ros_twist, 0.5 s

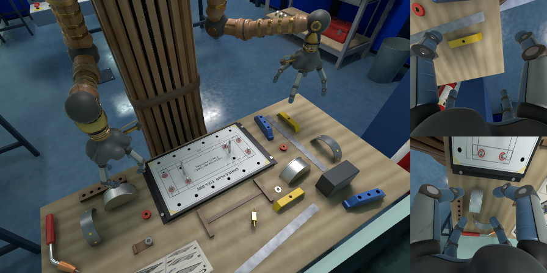R 307 -312 180, 0 1 -100, 78 -62 -1, 95, tips 0 -57 179, 57 0 179, 0 57 179, -57 0 179. L 283 521 174, 0 0 -100, -87 -50 0, 195, tips 0 110 179, 110 0 179, 0 -110 179, -110 0 179. Base. Camera 839 -232 813, -60 28 -75, 48 87 -6

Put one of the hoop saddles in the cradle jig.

right_twist: {linear: {x: -0.018, y: -0.121, z: -0.079}, angular: {x: -0.01, y: 0.00, z: -0.29}}
right_gripper: {position: 0.095}
right_thumb: {thumb_x: 0.000, thumb_y: 0.000, thumb_z: 0.000}
right_index: {index_x: 0.000, index_y: 0.000, index_z: 0.000}
right_middle: {middle_x: 0.000, middle_y: 0.000, middle_z: 0.000}
right_ring: {ring_x: 0.000, ring_y: 0.000, ring_z: 0.000}
left_twist: {linear: {x: 0.000, y: -0.001, z: 0.000}, angular: {x: 0.00, y: 0.00, z: 0.00}}
left_gripper: {position: 0.195}
left_thumb: {thumb_x: 0.000, thumb_y: 0.000, thumb_z: 0.000}
left_index: {index_x: 0.000, index_y: 0.000, index_z: 0.000}
left_middle: {middle_x: 0.000, middle_y: 0.000, middle_z: 0.000}
left_ring: {ring_x: 0.000, ring_y: 0.000, ring_z: 0.000}
cmd_vel: {linear: {x: 0.000, y: 0.000}, angular: {z: 0.000}}
